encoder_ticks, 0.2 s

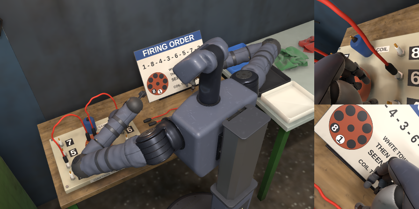R joints 78 74 -98 133 37 -69 75, 447 -287 124, 0 -6 -100, 100 -8 0, 17, tips 16 25 124, 15 69 125, 6 44 74, -10 40 66, -21 39 60. L joints 50 39 -64 133 26 -116 91, 440 160 146, 0 1 -100, -91 -41 -1, 16, tips 15 -25 124, 15 -69 126, 6 -43 74, -10 -40 66, -21 -39 60. Torso joints 681. Base. Camera -459 571 1218, 59 -41 -70, -62 -78 -6
2938,2890,937,3559,2469,1267,2899,17,16,25,124,15,69,125,6,44,74,-10,40,66,-21,39,60,2619,2492,1325,3559,2348,732,3082,16,15,-25,124,15,-69,126,6,-43,74,-10,-40,66,-21,-39,60,681,0,0,2048

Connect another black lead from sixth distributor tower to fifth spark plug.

2940,2926,922,3563,2440,1223,2862,16,15,25,124,15,69,126,6,44,74,-10,40,66,-21,39,60,2734,2436,1176,3531,2402,739,3110,16,15,-25,124,15,-69,126,6,-44,75,-10,-40,66,-21,-39,60,681,0,0,2048
